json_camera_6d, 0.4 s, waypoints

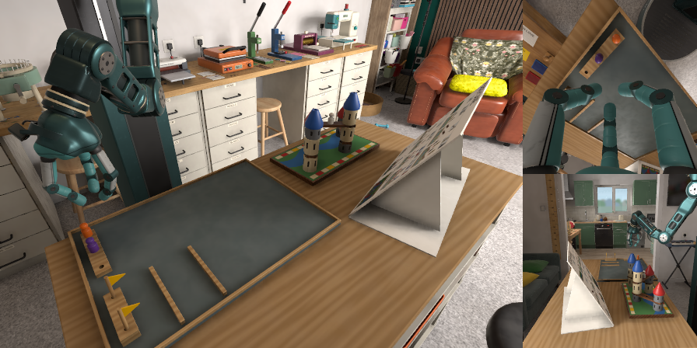R -319 34 533, 2 84 54, 61 -44 66, 27, tips 0 -22 152, 19 11 152, -18 11 152. Base. Camera 470, -2 -83 -56
{"arm": {"position": [-0.319, 0.034, 0.533], "rotation": [-0.794, -0.314, 0.521, 0.607, -0.438, 0.662], "gripper": 0.027, "thumb": [0.000, -0.022, 0.152], "index": [0.019, 0.011, 0.152], "middle": [-0.018, 0.011, 0.152]}, "base": [0.000, 0.000, 0.000]}

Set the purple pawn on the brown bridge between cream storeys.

{"arm": {"position": [-0.348, 0.094, 0.545], "rotation": [-0.744, -0.364, 0.561, 0.669, -0.419, 0.615], "gripper": 0.027, "thumb": [0.000, -0.022, 0.152], "index": [0.019, 0.011, 0.152], "middle": [-0.018, 0.011, 0.152]}, "base": [0.000, 0.000, 0.000]}
